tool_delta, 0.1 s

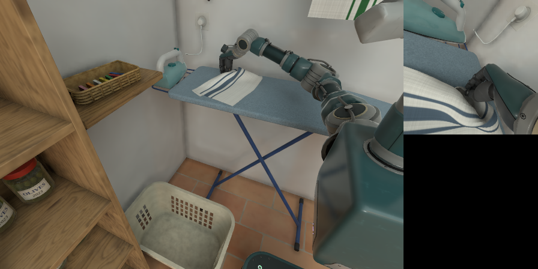R 112 414 998, -6 99 9, -51 -10 86, 0, tips 15 38 126, 20 53 126, 4 51 126, -13 48 122, -27 49 109. Camera 1320, 0 63 78, 100 0 0

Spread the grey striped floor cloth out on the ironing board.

R499503476500500500500t502523492i499488495m500495497r500499500l500501500
